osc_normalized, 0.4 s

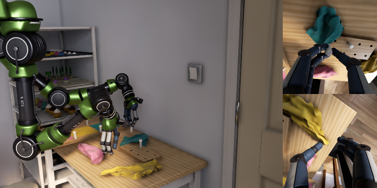R 339 -366 923, 0 0 -100, -84 -54 0, 38, tips 0 -28 145, 12 27 146, -12 27 147. L 617 -113 905, 0 0 -100, 3 -100 0, 1, tips 0 10 145, 12 -12 147, -12 -4 145. Base. Camera -204 -1303 1383, 59 78 -21, 80 -60 -3

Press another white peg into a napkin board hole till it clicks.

[0.000, 0.002, 0.001, 0.000, 0.000, 0.000, 0.40, 0.000, 0.000, 0.000, 0.000, 0.000, 0.000, 0.000, 0.000, 0.000, 0.068, 0.416, 0.020, -0.004, -0.002, 0.261, 1.00, 0.000, 0.000, 0.000, 0.000, 0.010, -0.002, 0.000, 0.000, 0.000, 0.000, 0.000, 0.000]
